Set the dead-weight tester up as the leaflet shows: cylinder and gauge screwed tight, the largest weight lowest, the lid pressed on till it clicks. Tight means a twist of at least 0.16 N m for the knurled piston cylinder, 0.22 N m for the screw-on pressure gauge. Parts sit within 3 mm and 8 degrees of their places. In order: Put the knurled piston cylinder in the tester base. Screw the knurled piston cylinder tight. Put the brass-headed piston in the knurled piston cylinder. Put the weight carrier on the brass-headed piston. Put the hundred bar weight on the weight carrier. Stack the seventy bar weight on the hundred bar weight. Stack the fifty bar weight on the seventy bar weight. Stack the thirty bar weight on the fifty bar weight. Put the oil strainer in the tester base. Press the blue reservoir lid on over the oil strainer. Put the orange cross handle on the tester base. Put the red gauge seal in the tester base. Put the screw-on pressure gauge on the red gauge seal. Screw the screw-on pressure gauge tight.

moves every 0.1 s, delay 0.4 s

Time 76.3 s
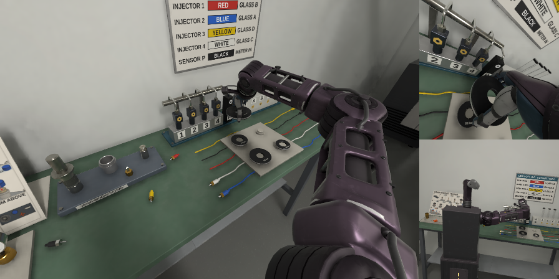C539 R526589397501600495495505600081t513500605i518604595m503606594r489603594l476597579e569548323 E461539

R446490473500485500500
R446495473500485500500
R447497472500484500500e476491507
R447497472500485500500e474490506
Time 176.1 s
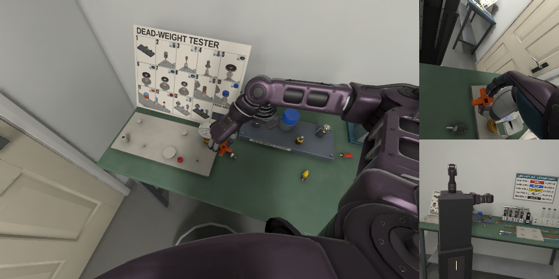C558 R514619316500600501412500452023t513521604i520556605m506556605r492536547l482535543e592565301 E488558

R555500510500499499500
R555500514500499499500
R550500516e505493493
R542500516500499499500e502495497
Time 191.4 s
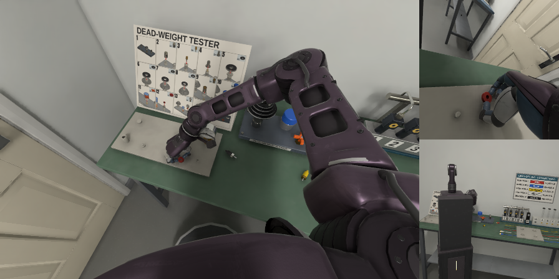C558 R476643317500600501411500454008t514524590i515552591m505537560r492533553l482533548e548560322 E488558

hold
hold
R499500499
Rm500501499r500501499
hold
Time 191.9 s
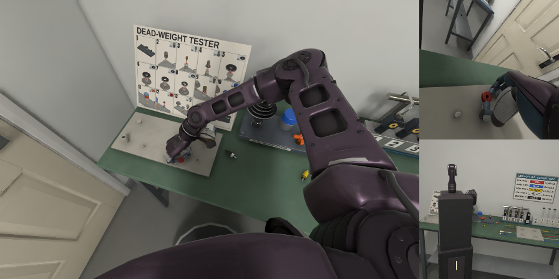C558 R476643317500600501411500454007t515524590i515552591m505537555r492534550l482534544e548560322 E488558

hold
R499497499
R499493499
R499489499t500502499
R500485500t500501499i500497499m500499501
R502472506500501500500m500499502r500500501l500500501
R505459511500502500500
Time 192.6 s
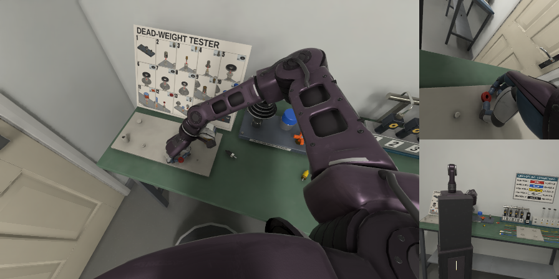C558 R476643317500600501411500454008t515525590i515552591m505538554r492535549l482534544e548560322 E488558

R508448516500503500500e518466497
R511447518500503500500e519465495
R512448519500504500500e519472494
R514450520500505499500m500500501r500500501l500500501e522476492
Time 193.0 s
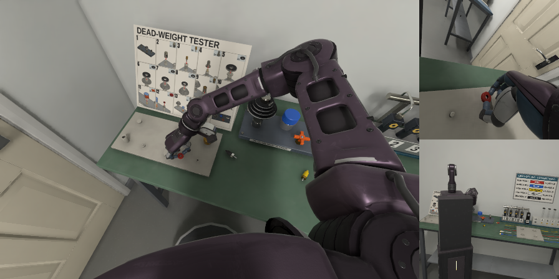C558 R477635319500600501411500454008t515525590i515552592m505537556r492535549l482534545e550556322 E488558

R524455520499507499500e528478489
R535463519499509500500t500502499i500496498m500500499r499500500l501500500e535481485
R546476515500512500500t500503499i501495498r499500499
R552489512500514499500r500500498l500500499
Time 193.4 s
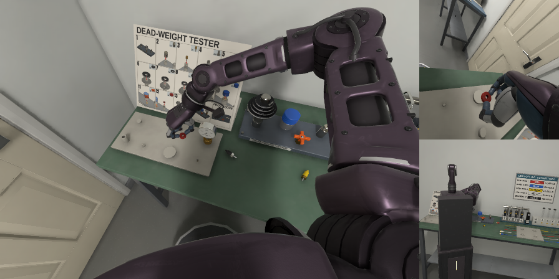C558 R481614326499600501409500459008t515525590i515552592m505537556r492535550l482534545e557543320 E488558

R556496510500515499500m500501499r500501498l500500499
R556499510500515500500e545503472
R556500509500516500500t500503499i500497499m500500499l500500499e545509469
R555500509500516499500i500498500m500500499
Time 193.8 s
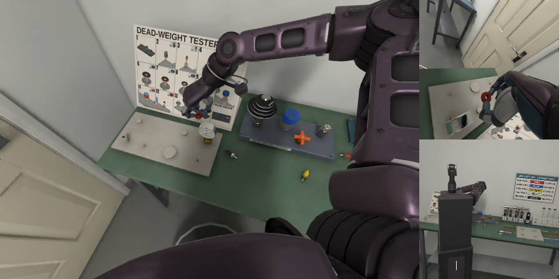C558 R496602333500600501404500472007t515525590i515552591m505537556r491535550l482534545e570536315 E488558

R486500497500496500500t500503501i500498502m500499508r500498507l500499506e490497507
R464499493t500503501i500498502e475491519
Rt500504501i500497501
Rt500504501i501496500
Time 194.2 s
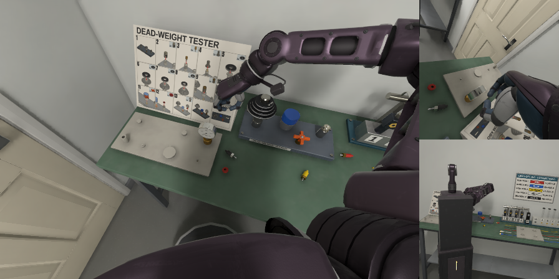C558 R518601337499600500400499492002t515528589i516547590m505537554r491536548l482534544e588538304 E488558

Rt500504501
Rt500504500i500498500
Rt500500499i500499499e503511500
Rt500503497i500495497m500500498r500500499l501500499e505519500
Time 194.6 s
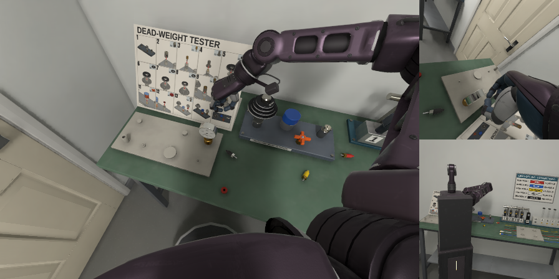C558 R512601336500600500401500486000t515532590i516545592m505536562r492534555l482533550e586537305 E488558

Rt501504497m500500497r500500497l501500498e507526499
Ri501495497e506527499
Rm500500497l500500498e506527498
Rr500500498l500500498e504524499
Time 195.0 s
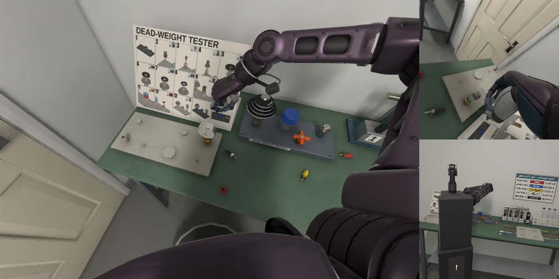C558 R512601336499600500401499486000t514533591i516543592m505536563r491534555l482533550e586538306 E488558

Rm500500497r500500498
Rm500500497r500500498l501500498
Rr500500498
Rm500500498r500501498l500500498
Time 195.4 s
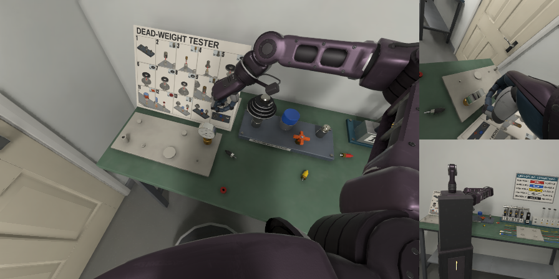C558 R512601336499600500401499486000t514534590i516542591m505537559r492534553l482533548e588548305 E488558

Rm500501498
Rr500501499l500501499
Rr500501499l500501499
E498500
E481499
